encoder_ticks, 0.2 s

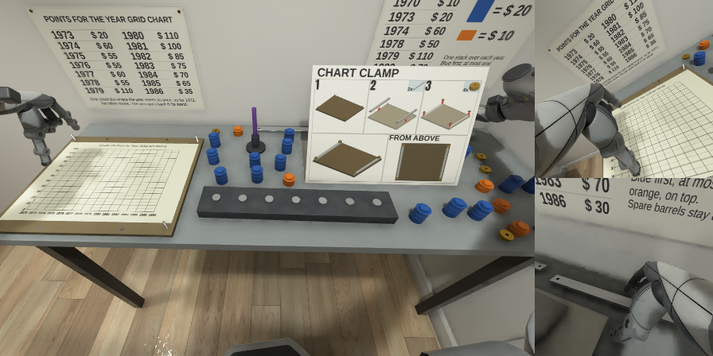R joints 63 77 -75 50 140 -47 -17, 698 -631 807, 6 46 -89, 99 -12 0, 46, tips 12 8 132, 16 93 134, 7 47 81, -11 43 71. L joints 85 96 -87 125 68 -53 59, 601 401 943, 0 0 -100, -100 0 0, 74, tips 9 10 133, 16 -112 134, 6 -47 81, -11 -44 72. Torso joints 577. Base. Camera 134 -10 1275, 67 -8 -74, -12 -99 0
2760,2924,1199,2622,3637,1512,1857,46,12,8,132,16,93,134,7,47,81,-11,43,71,3011,3146,1061,3476,2824,1445,2716,74,9,10,133,16,-112,134,6,-47,81,-11,-44,72,577,0,0,2048

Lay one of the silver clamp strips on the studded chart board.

2743,2909,1210,2606,3641,1517,1842,43,12,11,131,16,90,133,7,47,80,-10,43,71,3011,3145,1061,3476,2824,1445,2717,74,9,10,133,17,-112,135,6,-47,81,-11,-43,71,578,0,0,2048
